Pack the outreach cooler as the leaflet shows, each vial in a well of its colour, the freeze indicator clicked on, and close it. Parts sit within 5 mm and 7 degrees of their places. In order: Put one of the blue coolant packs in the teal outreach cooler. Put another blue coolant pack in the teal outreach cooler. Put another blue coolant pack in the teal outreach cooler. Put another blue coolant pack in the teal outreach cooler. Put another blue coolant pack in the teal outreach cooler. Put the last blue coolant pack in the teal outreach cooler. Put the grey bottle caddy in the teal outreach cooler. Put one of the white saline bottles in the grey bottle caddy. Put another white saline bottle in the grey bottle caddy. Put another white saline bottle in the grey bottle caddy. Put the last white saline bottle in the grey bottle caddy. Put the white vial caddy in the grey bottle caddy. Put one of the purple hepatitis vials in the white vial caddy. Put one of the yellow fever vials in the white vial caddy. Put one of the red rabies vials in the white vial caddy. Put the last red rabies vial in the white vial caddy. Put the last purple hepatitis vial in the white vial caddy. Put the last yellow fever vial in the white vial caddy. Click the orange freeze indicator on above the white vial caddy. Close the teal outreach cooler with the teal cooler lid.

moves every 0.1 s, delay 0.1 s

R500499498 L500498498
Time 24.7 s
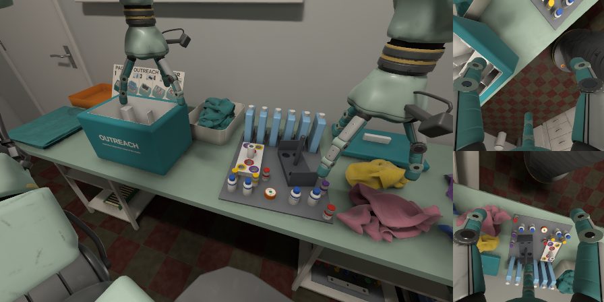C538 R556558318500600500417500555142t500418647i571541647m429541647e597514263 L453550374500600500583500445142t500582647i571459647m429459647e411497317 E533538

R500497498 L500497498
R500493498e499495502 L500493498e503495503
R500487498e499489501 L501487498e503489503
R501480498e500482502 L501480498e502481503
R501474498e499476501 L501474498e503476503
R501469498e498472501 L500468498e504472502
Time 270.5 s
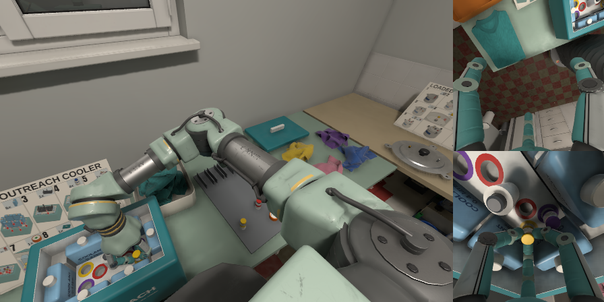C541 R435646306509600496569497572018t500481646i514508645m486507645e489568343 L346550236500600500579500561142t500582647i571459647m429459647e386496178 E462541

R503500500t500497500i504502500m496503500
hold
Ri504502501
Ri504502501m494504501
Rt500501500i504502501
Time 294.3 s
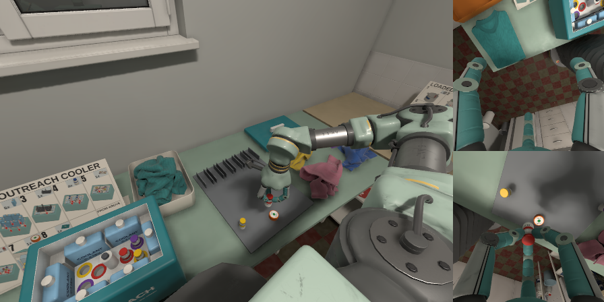C541 R530640347498600500586501551015t500484645i513507645m486507645e595560337 L345549236500600500579500561142t500582647i571459647m429459647e385496178 E462541

R438475472500500501500e444496538
R438475472e438496536
R438476472e434494534
R437475472499500501500e429493530
R437476472e426491526
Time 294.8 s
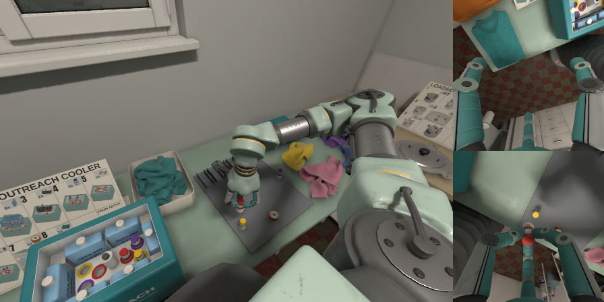C541 R506631338497600501586502551015t500484645i513507645m486507645e576559349 L345549236500600500579500561142t500582647i571459647m429459647e385496178 E462541

R438475472499501501500
R438475472500501501500
R438475472
R439477472500500501500
R442480473
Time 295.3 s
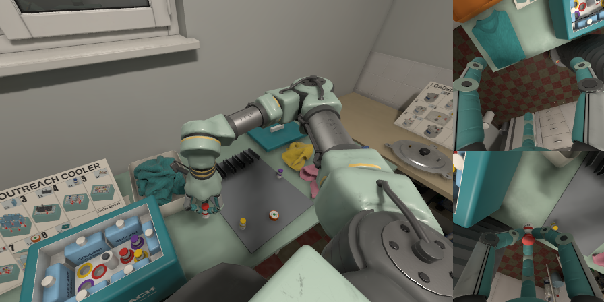C541 R477620326497600500586503550015t500484645i513507645m486507645e538554357 L345549236500600500579500561142t500582647i571459647m429459647e386496177 E462541

R449485476
R456490480500500501500
R467495485
R475498488i485493492m514494493
R477500489
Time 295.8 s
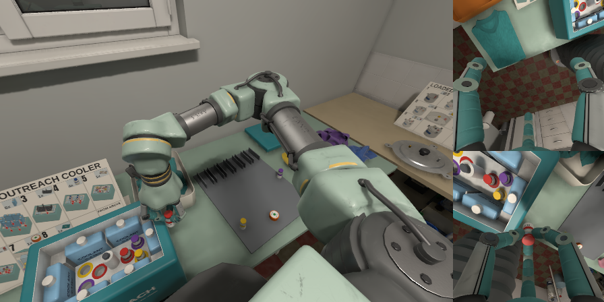C541 R459616318496600500586503551015t500484645i513507645m486507645e520552356 L345549236500600500579500561142t500582647i571459647m429459647e386496178 E462541

R472500487500500502500
R460500482
R449500478
R441499474
R439498473500501501500
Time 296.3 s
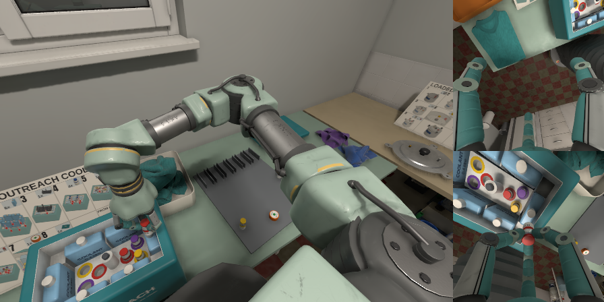C541 R442616311495600500586504550015t500484645i513507645m486508645e500553349 L345549236500600500579500561142t500582647i571459647m429459647e386496177 E462541

R444495475
R453492478
R464491484
R473491487
R477493489
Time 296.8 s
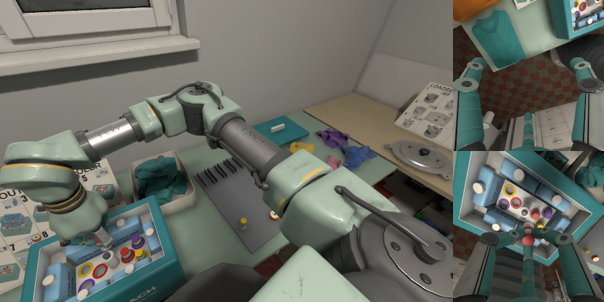C541 R421614302495600500587504550015t500484645i513507645m486508645e483551339 L346549236500600500579500561142t500582647i571459647m429459647e387496178 E462541

R478496489
R479506490500500501500
R481517491
R488530494
R495537497500500501500e492531493
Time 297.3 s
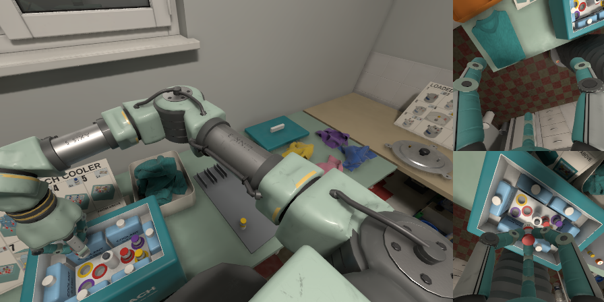C541 R412615298494600500587505550015t500484645i513507645m486508645e476552334 L346549236500600500579500561142t500582647i571459647m429459647e387496178 E462541

R500540500
R502539500
R502532500
R502525500
R502515499i484494492m514493493
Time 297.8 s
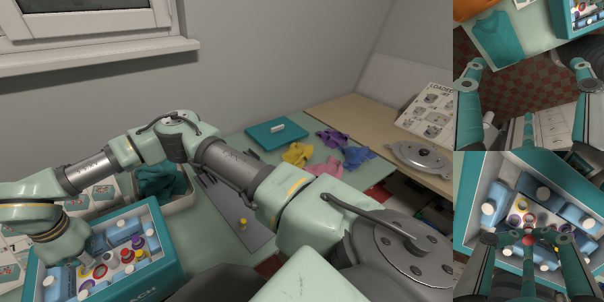C541 R410632298494600500587506550015t500484645i513507645m486508645e475564332 L346550236500600500579500561142t500582647i571459647m429459647e386496177 E462541

R502509499
R501504499
R502502500
R502501500
hold
